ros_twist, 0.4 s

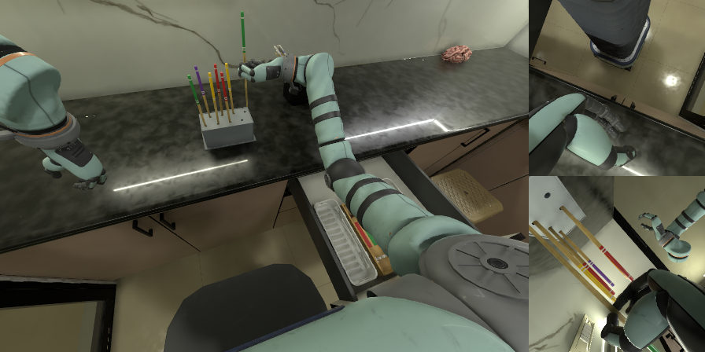R 681 -122 433, 84 54 0, -54 84 1, 0, tips 15 30 90, 16 46 92, 6 37 58. L 430 269 377, 22 74 -63, 24 59 77, 21, tips 13 -23 104, 17 -56 106, 3 -56 105. Base. Camera 164 -22 681, 50 -19 -84, -28 -96 5

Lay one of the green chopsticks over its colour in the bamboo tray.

right_twist: {linear: {x: -0.219, y: -0.157, z: -0.069}, angular: {x: -0.23, y: 0.35, z: -0.03}}
right_gripper: {position: 0.000}
right_thumb: {thumb_x: 0.000, thumb_y: 0.000, thumb_z: 0.000}
right_index: {index_x: 0.000, index_y: 0.000, index_z: 0.000}
right_middle: {middle_x: 0.000, middle_y: 0.000, middle_z: 0.000}
left_twist: {linear: {x: -0.001, y: -0.002, z: 0.001}, angular: {x: 0.00, y: 0.00, z: 0.00}}
left_gripper: {position: 0.021}
left_thumb: {thumb_x: 0.000, thumb_y: 0.000, thumb_z: 0.000}
left_index: {index_x: 0.000, index_y: 0.000, index_z: 0.000}
left_middle: {middle_x: 0.000, middle_y: 0.000, middle_z: 0.000}
cmd_vel: {linear: {x: 0.000, y: 0.000}, angular: {z: 0.000}}
